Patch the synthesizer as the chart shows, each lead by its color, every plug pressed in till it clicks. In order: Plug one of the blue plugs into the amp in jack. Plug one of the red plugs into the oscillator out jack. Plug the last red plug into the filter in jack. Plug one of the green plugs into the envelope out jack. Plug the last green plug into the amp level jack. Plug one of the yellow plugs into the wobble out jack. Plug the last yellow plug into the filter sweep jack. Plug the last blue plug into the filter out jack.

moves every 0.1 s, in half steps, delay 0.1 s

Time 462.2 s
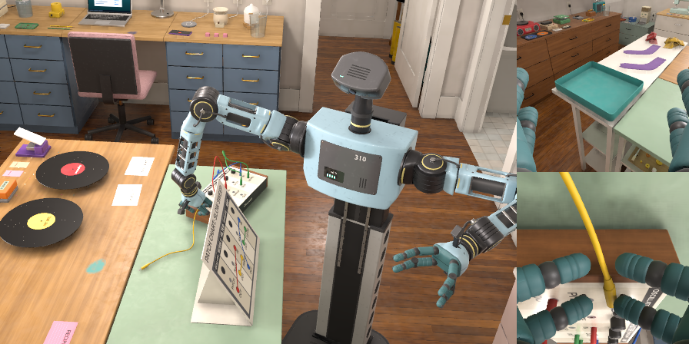C532 R456825694520592535411502546015t519484609i519516609m481516609r481484609e466702670 L598719494417514445445499583112t519566631i519434631m481434631r481566631e697719579

R496502500513486493500
R497502501510488494500
hold
hold
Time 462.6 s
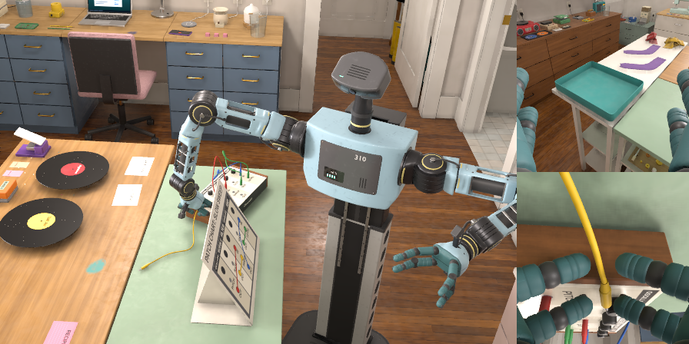C532 R455826694520589542408502540015t519484609i519516609m481516609r481484609e465704668 L598719494417514445445499583112t519566631i519434631m481434631r481566631e697719579

hold
hold
R503496499
hold
hold
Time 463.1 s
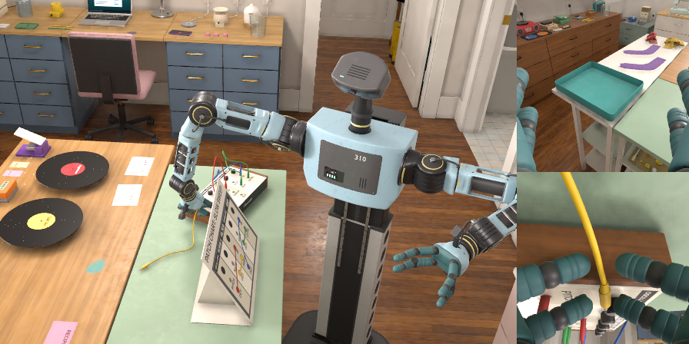C532 R455826694520588542408502539015t519484609i519516609m481516609r481484609e465704667 L598719494417514445445499583112t519566631i519434631m481434631r481566631e697719579

hold
R502498501
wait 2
Rt500505500i500495500m500495500r500505500
hold
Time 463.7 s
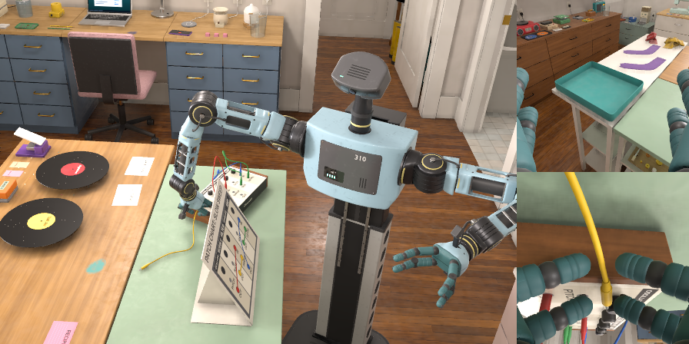C532 R455825694520588542408502539013t519486609i519515609m481515609r481485609e465704667 L598719494417514445445499583112t519566631i519434631m481434631r481566631e697719579

Rt500505500i500495500m500495500r500505500
Rt500505500i500495500m500495500r500505500
Rt500505500i500495500m500495500r500505500
Rt500505500i500495500m500495500r500505500
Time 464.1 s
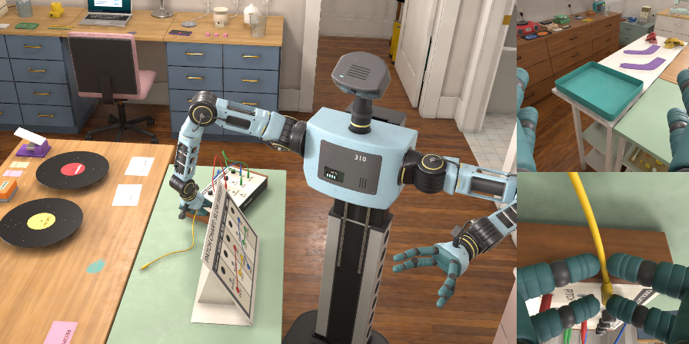C532 R455825694520588542408502539001t519492609i519509609m481508609r481492609e465704667 L598719494417514445445499583112t519566631i519434631m481434631r481566631e697719579

Rt500505500i500495500m500495500r500505500
Rt500500499i500499499m500499500r500505500
Rt500503497i500496497m500497498r500503498
Rt500505496i500493495m500494496r500505496
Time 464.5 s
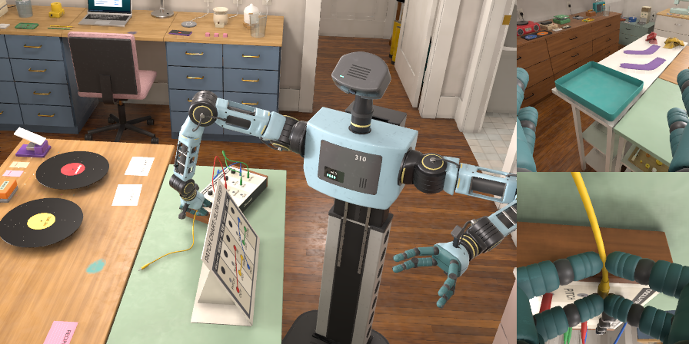C532 R455825693520588542408502539001t519492610i519509610m481507610r481494611e465704667 L598719494417514445445499583112t519566631i519434631m481434631r481566631e697719579

hold
Rr500505496
hold
hold
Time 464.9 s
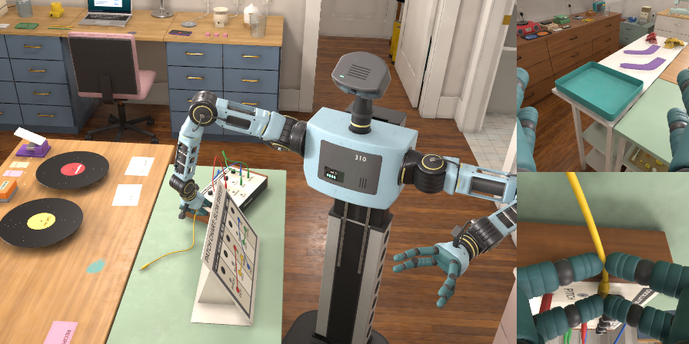C532 R455825694520588542408502539000t519493610i519509610m481506609r481494609e465704667 L598719494417514445445499583112t519566631i519434631m481434631r481566631e697719579

hold
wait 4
R501496503 L501494503
R501486503e500488500 L501484503e499488497
R502472501e500472500 L501470503e499474497
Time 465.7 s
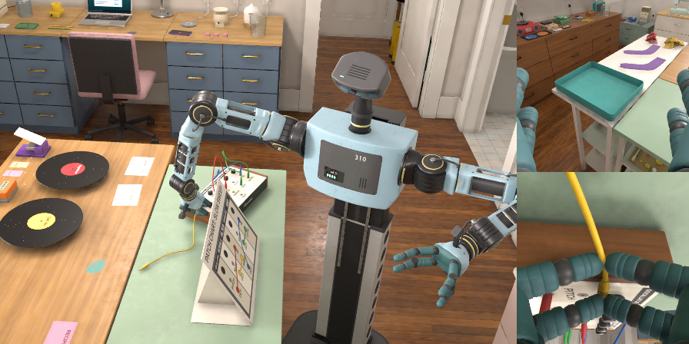C532 R455825694520588542408502539000t519493610i519509610m481506609r481494609e465703667 L598718494417514445445499583112t519566631i519434631m481434631r481566631e697718579

R500454500m500495496e500456500 L502452501e499458497
R500440500m500496497e501442498 L502438501e499450497
R502434501i500494496r500504497e503436499 L502434501e499444497
R502436501e503438499 L501436503e499444497
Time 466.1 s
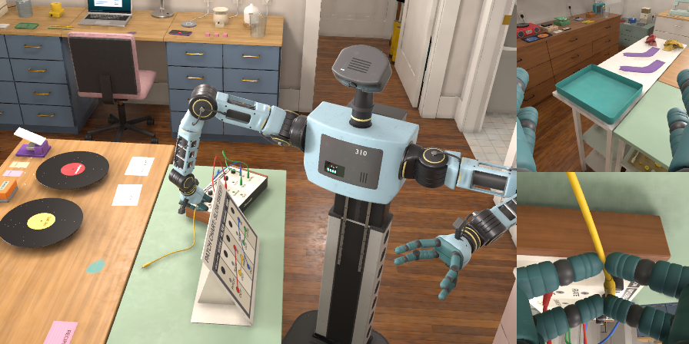C532 R455817694520588542408502539000t519493610i519509610m481506609r481494609e466695667 L598710494417514445445499583112t519566631i519434631m481434631r481566631e697712579

R502442501e500444500 L503442504e500446500
R501444503e500446500 L503444504e500444500
R501446503e499448502 L501446503e500446500
R501444503e500446500 L502444501e498446499
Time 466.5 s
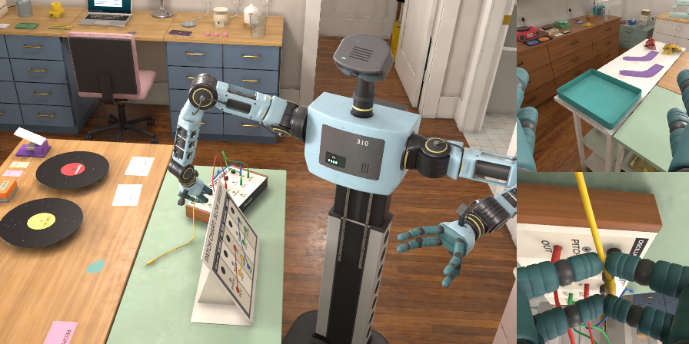C532 R455808694520588542408502539000t519493610i519509610m481506609r481494609e466687667 L598701494417514445445499583112t519566631i519434631m481434631r481566631e697703579

R502446501e500446500 L502446501e499448497
R502444501e500446500 L502444501e500446500
R502446501e500448500 L503446502e500446500
R502448501e500450500 L503448504e500448500
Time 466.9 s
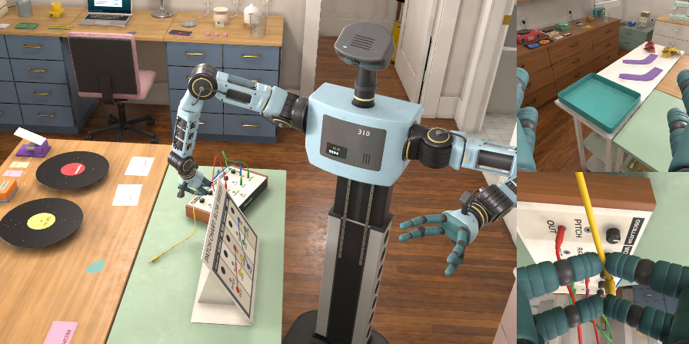C532 R455800693520588542408502539000t519493610i519509610m481506609r481494609e466678667 L598693493417514445445499583112t519566631i519434631m481434631r481566631e697695579

R501450503e498452499 L503450504e500450500
R501446503e498448499 L501446503e498446499
R501444503e498444499 L501444503e499444497
R502444501e497444501 L502444501e498440499
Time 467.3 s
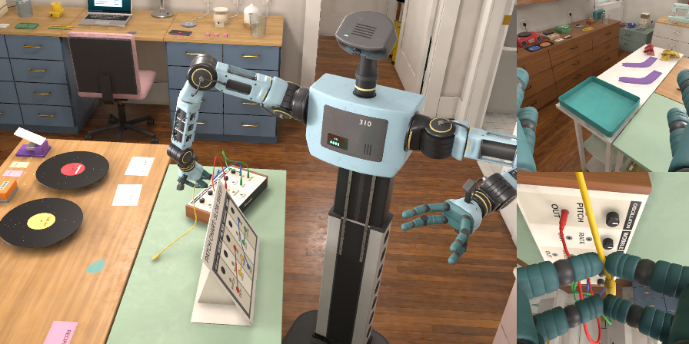C532 R455792694520588542408502539000t519493610i519509610m481506609r481494609e466670667 L598685494417514445445499583112t519566631i519434631m481434631r481566631e697687579

R502452501e497452501 L502450501e500440500
R502464501e497466501 L502464501e500454500
hold
hold
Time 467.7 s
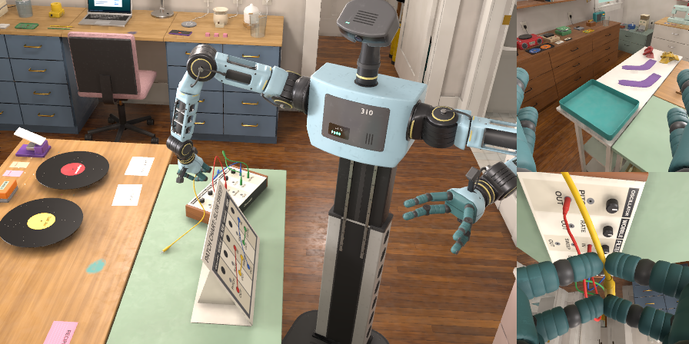C532 R455786694520588542408502540000t519493610i519509610m481506609r481494609e465664667 L598679494417514445445499583112t519566631i519434631m481434631r481566631e697679579

hold
hold
L503498504
hold
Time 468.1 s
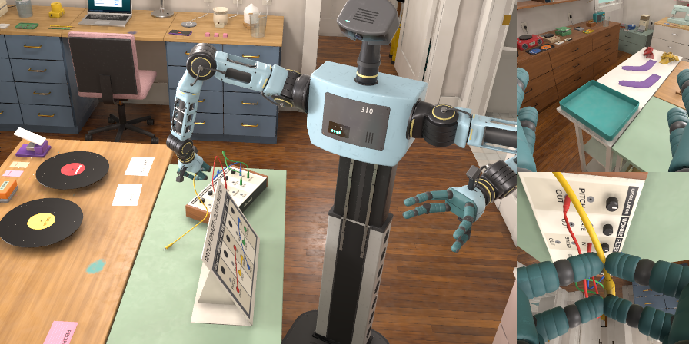C532 R455785694520588542408502539000t519493610i519509610m481506609r481494609e465664667 L598679493417514445445499583112t519566631i519434631m481434631r481566631e697679579

hold
hold
hold
hold
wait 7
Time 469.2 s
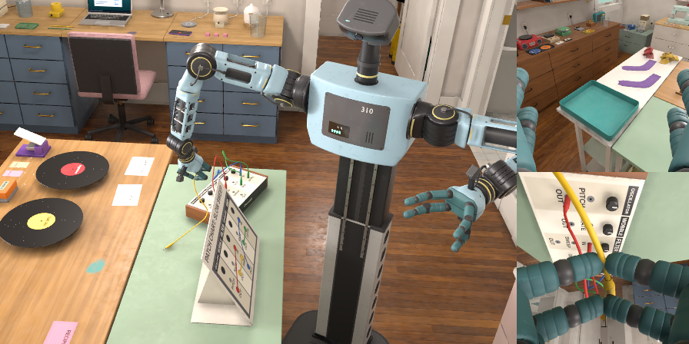C532 R455785694520588542408502539000t519493610i519509610m481506609r481494609e465664667 L598679494417514445445499583112t519566631i519434631m481434631r481566631e697679579

hold
hold
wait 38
R510496503498504503500
R520492504496508507500
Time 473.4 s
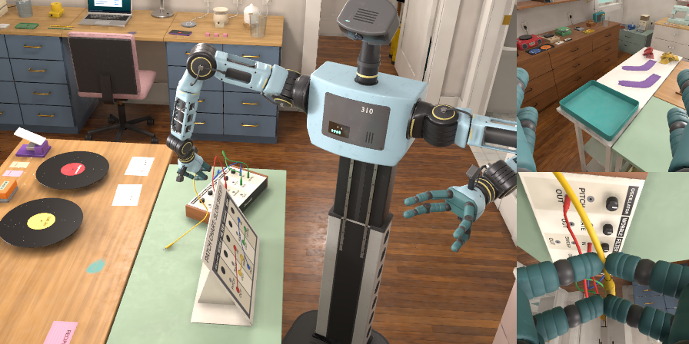C532 R455785694520589542408502540000t519493610i519509610m481506609r481494609e465663667 L598679494417514445445499583112t519566631i519434631m481434631r481566631e697679579

R533486507494516510500
R543482510492522514500
R549480511491526516500
R552480513489528517500
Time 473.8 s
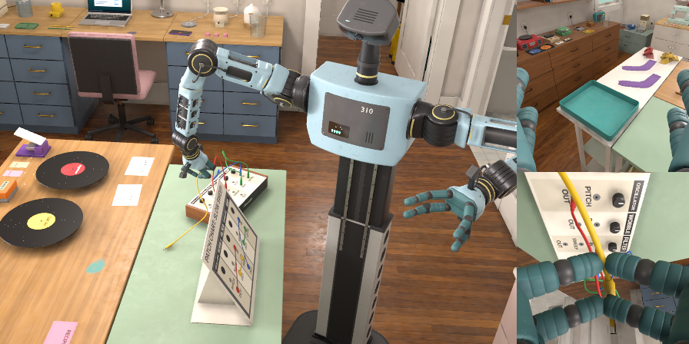C532 R461783694518591537412498548000t519493610i519509610m481506609r481494609e467659666 L598679494417514445445499583112t519566631i519434631m481434631r481566631e697679579

R555482512488530518500
R557484513486530517500
R558488511486528517500
R559492510484528516500
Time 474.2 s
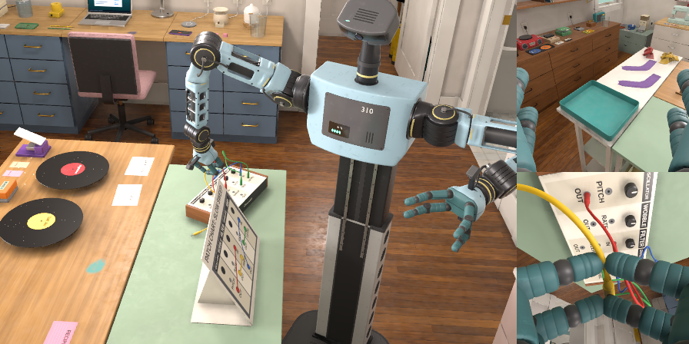C532 R469781696514595528421494561000t519493610i519509610m481506609r481494609e469654666 L598679494417514445445499583112t519566631i519434631m481434631r481566631e697679579

R559496510484528516500
R560500508484528516500
R557504509484528516500
R557508509484528516500
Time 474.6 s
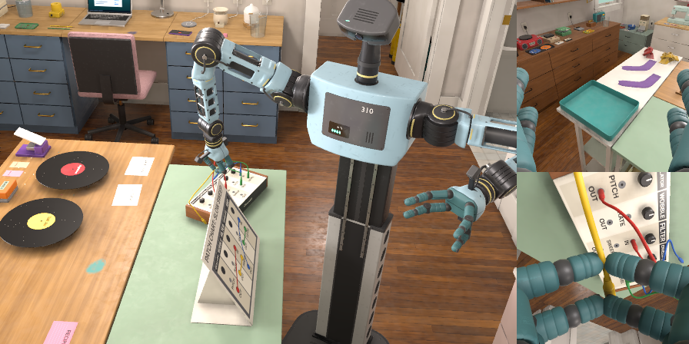C532 R478781697509598518432493573000t519493610i519509610m481506609r481494609e470653667 L598679494417514445445499583112t519566631i519434631m481434631r481566631e697679579

R554510509482526515500
R553514511484526516500
R550516514483526518500
R547520515485526519500
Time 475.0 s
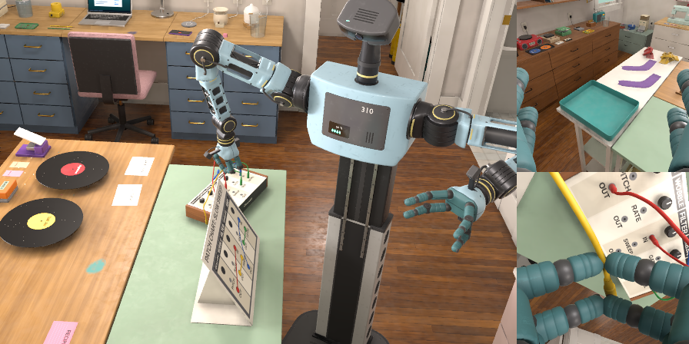C532 R485783697502600509443494582000t519493610i519509610m481506609r481494609e468656670 L598679494417514445445499583112t519566631i519434631m481434631r481566631e697679579

R540520515484524521500
R536522513486524522500
R531522515487524523500
R528522516486524524500
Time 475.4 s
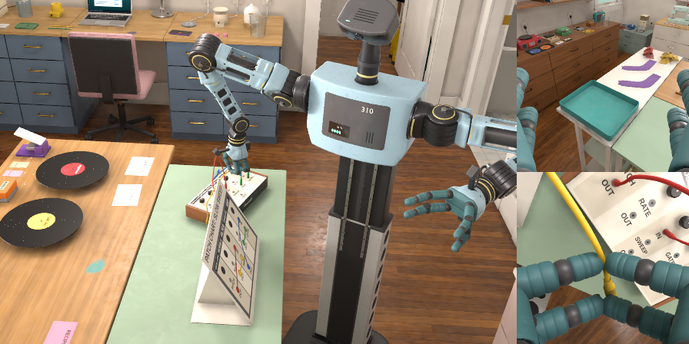C532 R491786699492600501455495589000t519493610i519509610m481506609r481494609e467662677 L598679494417514445445499583112t519566631i519434631m481434631r481566631e697679579

R524522515488522525500
R521522516488522525500
R515524515490520526500
R512524516489520528500
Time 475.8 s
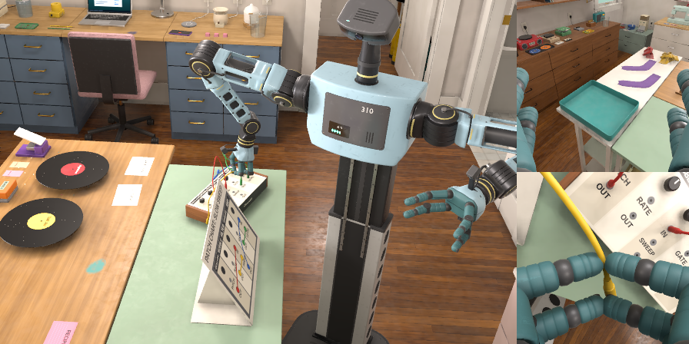C532 R493790701479598497466496594000t519493610i519509610m481506609r481494609e467670685 L598679494417514445445499583112t519566631i519434631m481434631r481566631e697679579

R506524515491520529500
R503522515491520529500i500493496m500495497
R499520513491518529500i500494496m500496497
R498520512492518530500
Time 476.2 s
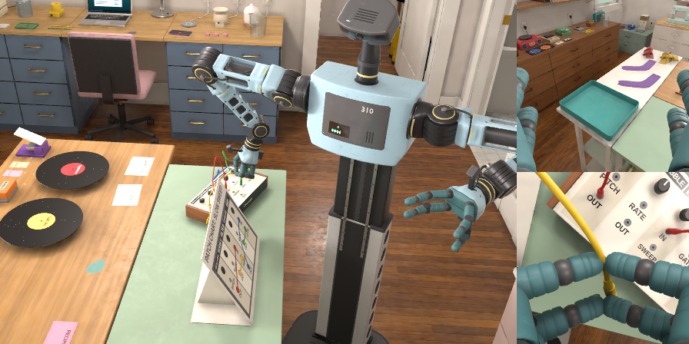C532 R493793703464593495477497597000t519493610i519509610m481506609r481494609e469679692 L598679494417514445445499583112t519566631i519434631m481434631r481566631e697679579

R495518513491516532500
R492520514493516533500
R490518513493514533500
R486518513495514534500
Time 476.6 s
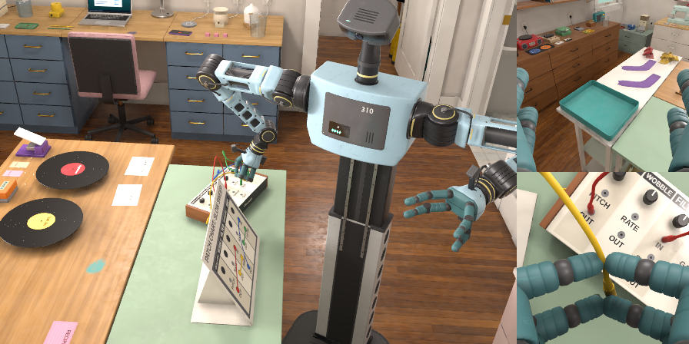C532 R492796705449586495485498599000t519493610i519509610m481506609r481494609e472688698 L598679494417514445445499583112t519566631i519434631m481434631r481566631e697679579

R483518511495514534500
R481518510495514534500
R481516510495514534500
R481514510496512532500
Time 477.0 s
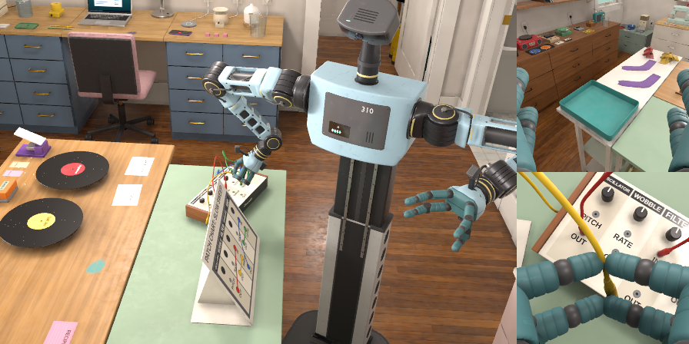C532 R488799706434575496493499600000t519493610i519509610m481506609r481494609e476696703 L598679494417514445445499583112t519566631i519434631m481434631r481566631e697679579

R481512510498512533500
R480512507498512533500
R480512507498512536500
R482510508499514534500
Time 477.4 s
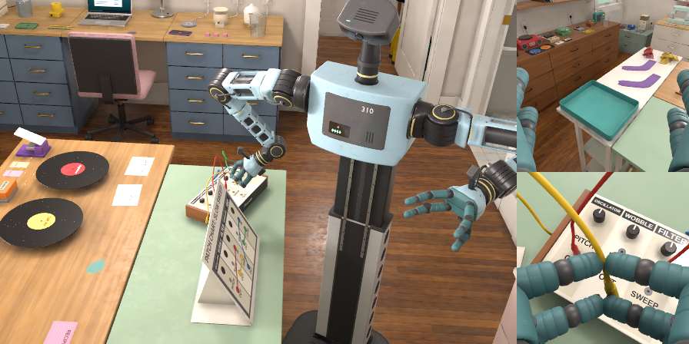C532 R484801707421561500500500600000t519493610i519509610m481506609r481494609e481703706 L598679494417514445445499583112t519566631i519434631m481434631r481566631e697679579

R486508508499514534500
R488506509500514532500
R492504507500512530500
R494502506501510523500
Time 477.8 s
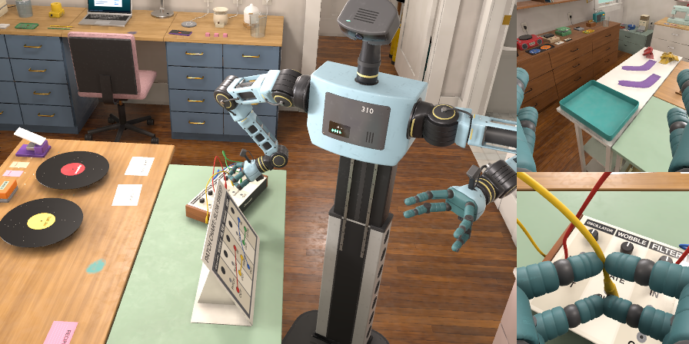C532 R482801709413548505506500600000t519493610i519509610m481506609r481494609e486710708 L598679494417514445445499583112t519566631i519434631m481434631r481566631e697679579

hold
R498500503
hold
R499500502499500502500
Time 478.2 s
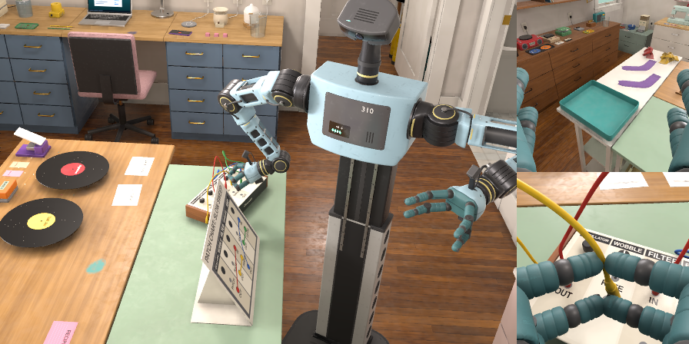C532 R482801709410543508509501600000t519493610i519509610m481506609r481494609e488712708 L598679494417514445445499583112t519566631i519434631m481434631r481566631e697679579

hold
hold
Rm500498501r500502501
hold
Rm500500502r500500502
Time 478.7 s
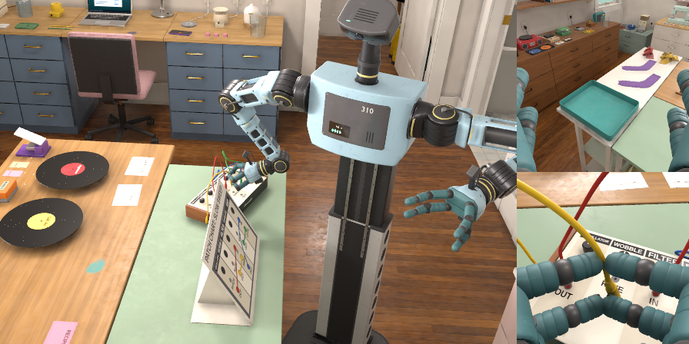C532 R481801709410542508509501600000t519493610i519509610m481506610r481494611e488712708 L598679494417514445445499583112t519566631i519434631m481434631r481566631e697679579

Rm500501502r500500502
Rm500501502r500500502
Rm500501502r500499502
Rm500501502r500499502
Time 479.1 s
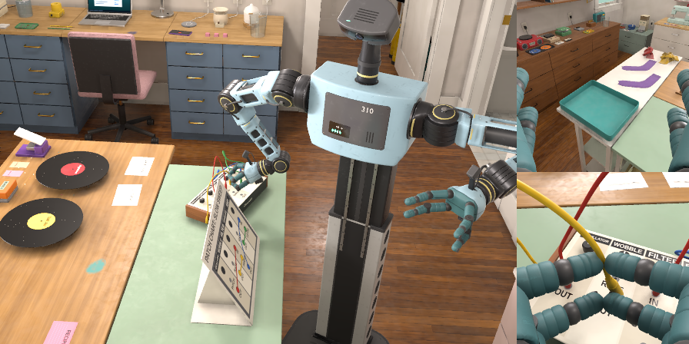C532 R481801709410542508509501600000t519493610i519509610m481508613r481493614e488712708 L598679494417514445445499583112t519566631i519434631m481434631r481566631e697679579

Rm500501502r500499502
Rr500499502
Rm500501502r500499502
Rm500501502r500499502
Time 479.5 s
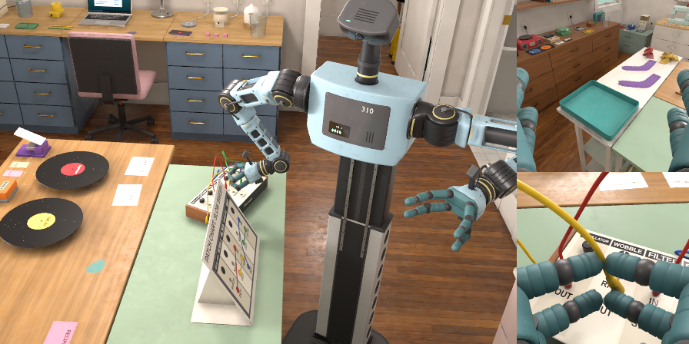C532 R481801709410542508509501600000t519493610i519509610m481509615r481492616e488712708 L598679494417514445445499583112t519566631i519434631m481434631r481566631e697679579

Rm500502502r500498502
Rm500502502r500498502
Rm500502502r500498502
hold
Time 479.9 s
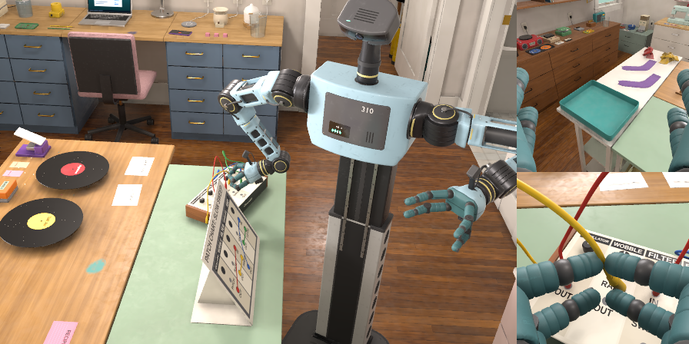C532 R481801709410542508509501600000t519493610i519509610m481511617r481489619e488712708 L598679494417514445445499583112t519566631i519434631m481434631r481566631e697679579

Rm500502502r500498502
hold
Rm500502502r500498502
hold
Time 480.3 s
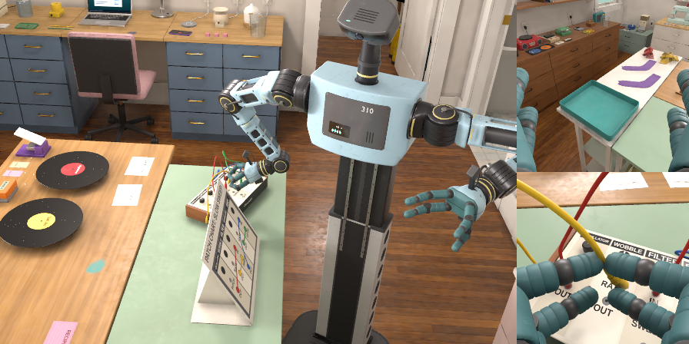C532 R481801709410542508509501600000t519493610i519509610m481512619r481488620e488712708 L598679494417514445445499583112t519566631i519434631m481434631r481566631e697679579

Rm500502502r500498502
hold
Rm500502502r500498502
hold
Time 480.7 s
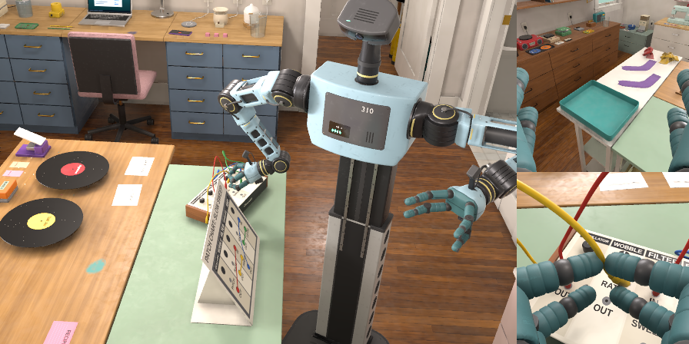C532 R481801709410542508509501600000t519493610i519509610m481513621r481486622e488712708 L598679494417514445445499583112t519566631i519434631m481434631r481566631e697679579

Rm500502502r500498502
hold
Rm500502502r500498502
hold
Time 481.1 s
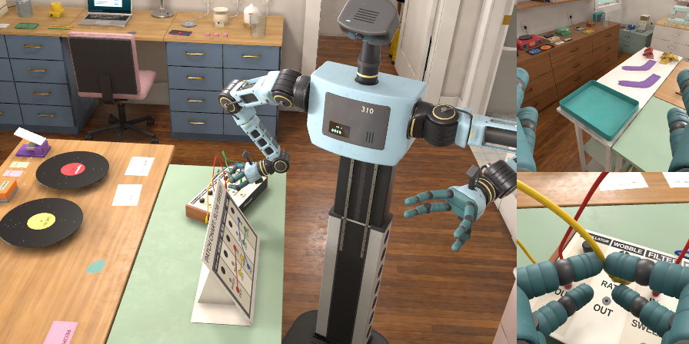C532 R481801709410542508509501600000t519493610i519509610m481515623r481484624e488712708 L598679494417514445445499583112t519566631i519434631m481434631r481566631e697679579

Rm500502501r500498501
Rm500502501r500498501
Rr500498501
Rm500502501
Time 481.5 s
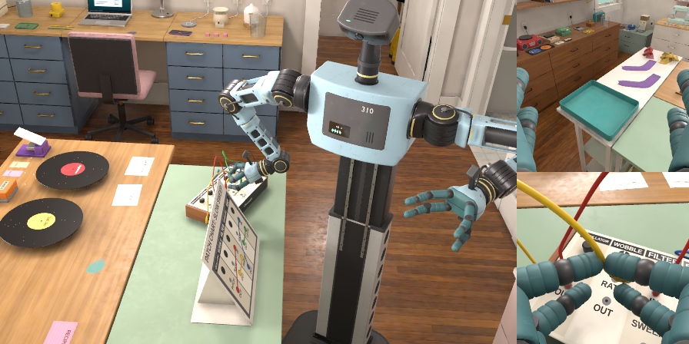C532 R481801709410542508509501600000t519493610i519509610m481517624r481482626e488712708 L598679494417514445445499583112t519566631i519434631m481434631r481566631e697679579

Rm500502501r500498501
hold
R499502502497500501500m500502501r500499501
R499504502496500500500r500499501
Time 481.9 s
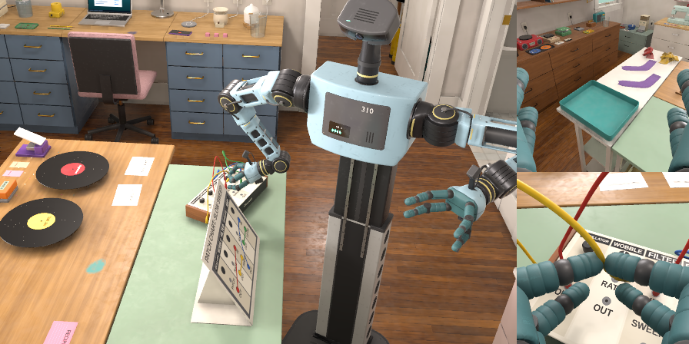C532 R481801709410542508509501600000t519493610i519509610m481518625r481480627e488713708 L598679494417514445445499583112t519566631i519434631m481434631r481566631e697679579

R499508502493500501500m500501501r500499501
R499510502488500500500m500501501r500498501
R499512502486500501500
R497512501486500501500m500501501r500498501
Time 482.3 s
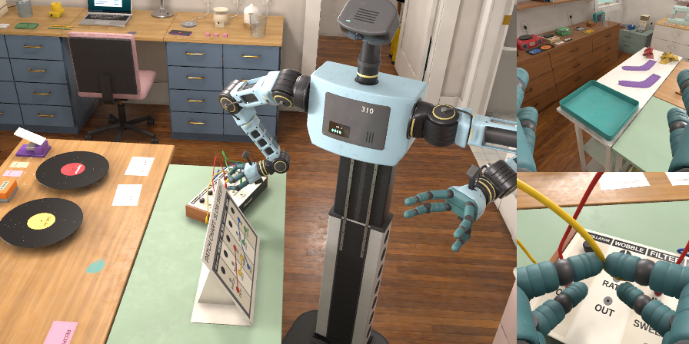C532 R481802709410542506509505599000t519493610i519509610m481520626r481479628e489713709 L598679494417514445445499583112t519566631i519434631m481434631r481566631e697679579

R497512501486500501500m500502501
R497512501486500501500r500499501
R497512501486500501500m500502501r500499501
R499512502486500501500r500499501
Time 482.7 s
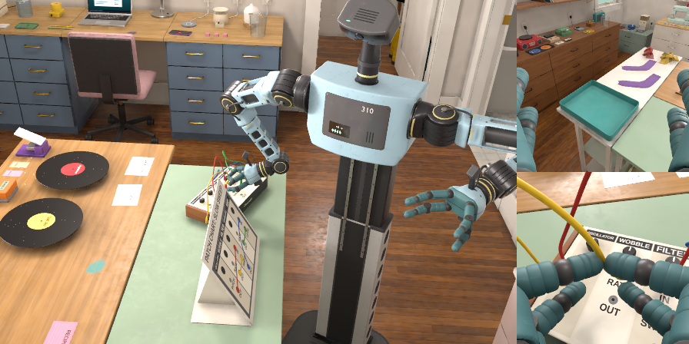C532 R481804709409542503509513599000t519493610i519509610m481521626r481477629e490714709 L598679494417514445445499583112t519566631i519434631m481434631r481566631e697679579

R499510502488500500500m500501501r500498501
R499508502490500501500m500501501r500498501
Rm500501501
Rm500502501r500498501
